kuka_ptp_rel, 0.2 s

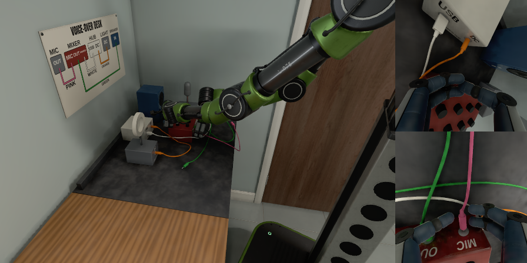R joints -22 21 61 -33 -76 -80, 599 -59 30, 10 18 -98, -36 92 14, 22, tips 0 -20 130, 12 20 131, -12 19 131. L joints -11 34 35 95 -29 73, 760 -4 88, 44 -36 -83, 60 -56 56, 0, tips 0 4 129, 12 -3 130, -12 -1 129. Torso joints 717. Base. Camera 98 792 688, 43 -72 -54, -85 -53 2

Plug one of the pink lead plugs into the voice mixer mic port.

R: PTP_REL {A1 0.05, A2 1.61, A3 -2.09, A4 0.44, A5 -1.37, A6 -0.71}
R: GRIP(21.0)
R: SET_thumb({thumb_x 0.0, thumb_y 2.1, thumb_z 0.0})
R: SET_index({index_x 0.0, index_y -2.2, index_z 0.0})
R: SET_middle({middle_x 0.0, middle_y -2.6, middle_z 0.0})
L: PTP_REL {A1 0.00, A2 0.02, A3 -0.05, A4 0.04, A5 0.00, A6 -0.05}
